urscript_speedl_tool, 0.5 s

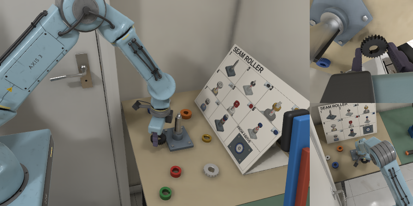R 17 610 652, -1 100 0, -24 0 -97, 55. Base. Camera 668, 0 60 80, 100 0 0

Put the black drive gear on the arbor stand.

speedl(in_tool([0.000, -0.001, -0.037, 0.00, 0.00, -0.32]), a=5)
rq_move(95)
set_base([0.000, 0.000, 0.000])
